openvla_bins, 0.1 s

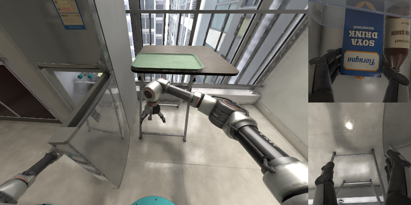R -9 115 668, 0 75 66, -100 -5 5, 126, tips 0 -75 145, 23 74 147, 0 74 147, -23 74 147. L -363 298 714, 90 25 36, -11 -66 74, 82, tips 0 54 145, 23 -47 147, 0 -46 147, -23 -46 147. Camera 1011, 0 -75 -66

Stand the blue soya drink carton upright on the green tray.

128 128 128 128 128 128 255 128 128 128 128 128 128 128 128 128 128 128 128 128 120 121 128 128 128 136 128 128 128 128 128 128 128 128 128 128 128 128
